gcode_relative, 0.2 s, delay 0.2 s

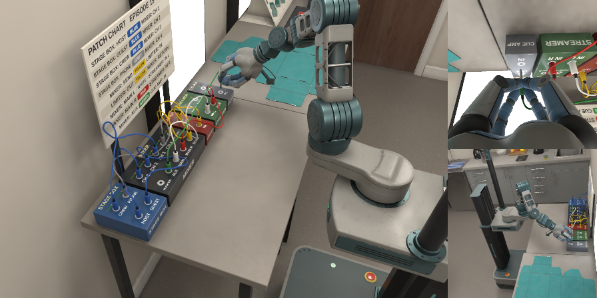R 619 -289 968, 71 2 -71, 50 69 52, 7, tips 0 -8 157, 10 0 158, 0 17 156, -19 0 157. Base. Camera 215 845 1758, 24 -69 -68, -94 -35 2

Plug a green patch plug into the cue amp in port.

G91 G1 X0.4 Y0.4 Z-4.3 A0.3 B-0.3 C0.0 S0.0
